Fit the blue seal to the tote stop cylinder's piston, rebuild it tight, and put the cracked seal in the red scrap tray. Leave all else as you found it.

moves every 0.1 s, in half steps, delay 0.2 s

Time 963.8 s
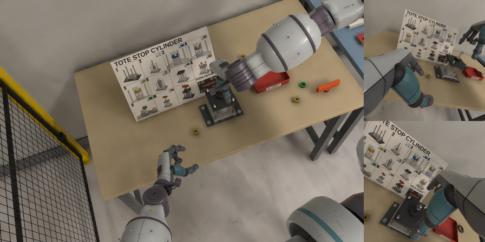C563 R505784428499600503465497594085t521486652i521630652m509554593e619695436 L470804361564564542555499417042t521485653i521399654m508446593e449714218

hold
R540498504500490500500t500507501i500491502
R579496508498482499500t500511501i500487502e593490516
R602504511498478499500t500512501i500486502e617494517
R606518510498476499500t500511500i500489500e623506513 L504498500500500500500
R605530510498476499500t500510500i500489500e625516508
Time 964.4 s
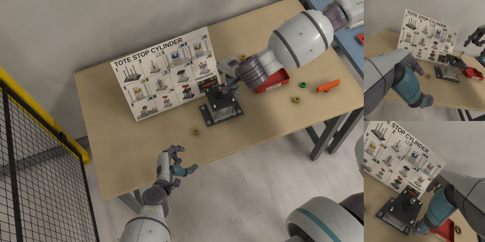C563 R518784429499600503455497589068t521497653i521617655m509554593e635693438 L470804361564564542555500417042t521485653i521399654m508446593e449714218

R599532507498478499500t500511500i500489500e623520502
R596534508498478499500t500511500i500490500e622522495
R598538509498476499500t500511500i500490500e622524489
R600542510498476499500t500511500i500490500e621526482
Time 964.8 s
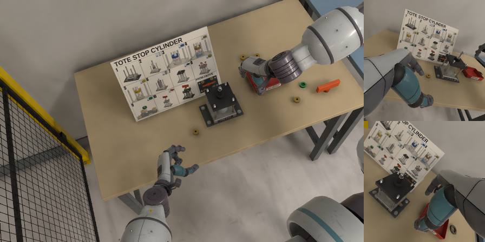C563 R542791431499600502438498579045t521512653i521601655m509554593e661698439 L470804361564564542555499417042t521485653i521399654m508446593e449714218

R598544509498478499500t500510500i500495500e617528476
R594548509496478498500t500508500i500495500e612530472
R590552508496478498500t500502500i500496500e614548466
R588556507498478499500t500502500e608556461
